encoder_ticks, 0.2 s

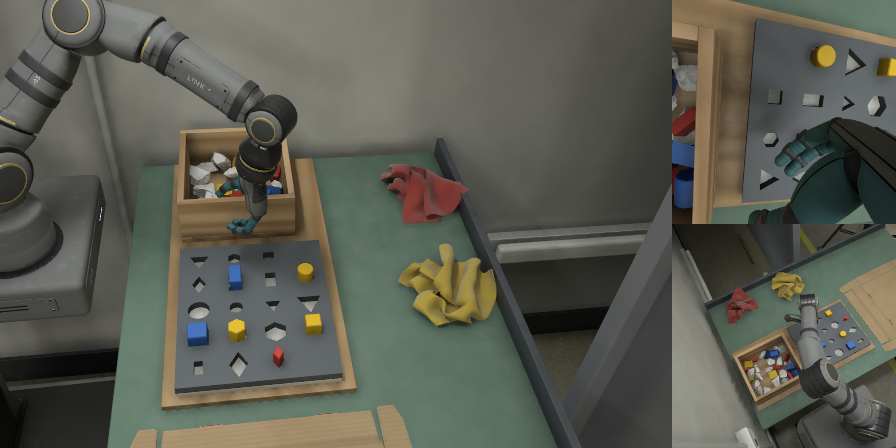R joints -43 44 -62 97 35 82 16, 411 20 141, -64 45 -62, 36 -53 -77, 44, tips 13 11 104, 18 67 105, 4 68 106. Torso joints 505. Base. Camera 421 -851 897, 15 72 -67, 99 -16 5
1553,2547,1342,3149,2451,2984,2234,44,13,11,104,18,67,105,4,68,106,505,0,0,2048

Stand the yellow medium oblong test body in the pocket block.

1560,2486,1373,3181,2474,2957,2122,44,13,11,104,18,67,105,4,68,106,505,0,0,2048
